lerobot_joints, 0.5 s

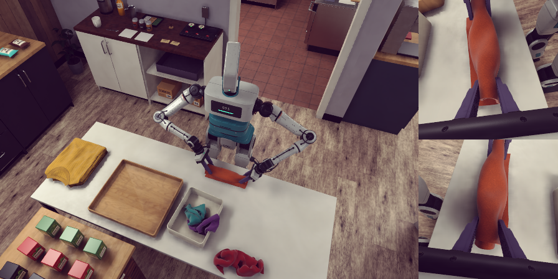R joints 50 44 -82 120 57 -52 -18, 358 -17 27, 12 55 -83, 99 -1 14, 45. L joints 33 73 -63 118 88 -46 -61, 360 204 27, 12 -55 -83, -99 0 -14, 34. Torso joints 398. Base. Camera 1416 381 1721, -59 -23 -77, -36 93 -1
{"right_j1.pos": 49.6, "right_j2.pos": 44.0, "right_j3.pos": -82.1, "right_j4.pos": 119.8, "right_j5.pos": 56.6, "right_j6.pos": -52.2, "right_j7.pos": -17.6, "right_grip.pos": 35, "left_j1.pos": 33.3, "left_j2.pos": 73.3, "left_j3.pos": -63.0, "left_j4.pos": 117.8, "left_j5.pos": 88.4, "left_j6.pos": -46.0, "left_j7.pos": -61.1, "left_grip.pos": 27, "t1.pos": 398.5, "forward.pos": 0.0, "left.pos": 0.0, "turn_left.pos": 0.0}

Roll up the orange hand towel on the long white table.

{"right_j1.pos": 49.5, "right_j2.pos": 44.0, "right_j3.pos": -82.1, "right_j4.pos": 119.8, "right_j5.pos": 56.4, "right_j6.pos": -52.2, "right_j7.pos": -17.6, "right_grip.pos": 27, "left_j1.pos": 33.3, "left_j2.pos": 73.2, "left_j3.pos": -63.0, "left_j4.pos": 117.6, "left_j5.pos": 88.4, "left_j6.pos": -46.2, "left_j7.pos": -61.6, "left_grip.pos": 13, "t1.pos": 398.2, "forward.pos": 0.0, "left.pos": 0.0, "turn_left.pos": 0.0}
